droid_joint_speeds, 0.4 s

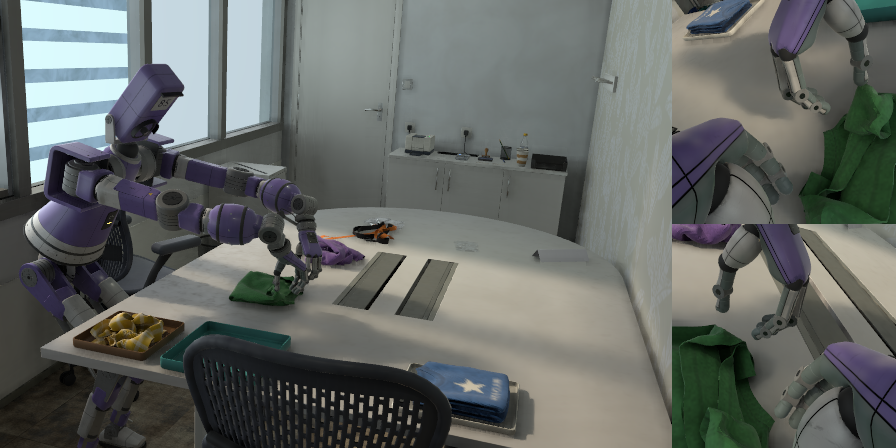R joints 110 5 -64 22 86 -68 -36, 690 -53 65, -21 0 -98, 65 75 -14, 38, tips 15 20 124, 21 73 125, 4 73 125, -12 73 122. L joints 112 16 -83 39 97 -60 -20, 688 90 64, -21 0 -98, -75 64 16, 38, tips 15 -20 124, 21 -73 125, 4 -73 125, -12 -73 122. Torso joints 331. Base. Camera 1371 -1860 782, -27 93 -26, 95 30 6

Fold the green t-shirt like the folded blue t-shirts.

[-0.02, 0.28, -0.15, 0.64, -0.10, 0.07, 0.59, 0.60, 0.000, 0.000, 0.000, 0.000, 0.000, 0.000, 0.000, 0.000, 0.000, 0.000, 0.000, 0.000, 0.10, 0.15, -0.14, 0.35, -0.13, 0.11, 0.46, 0.61, 0.000, 0.000, 0.000, 0.000, 0.000, 0.000, 0.000, 0.000, 0.000, 0.000, 0.000, 0.000, 0.000, 0.000, 0.000, 0.000]
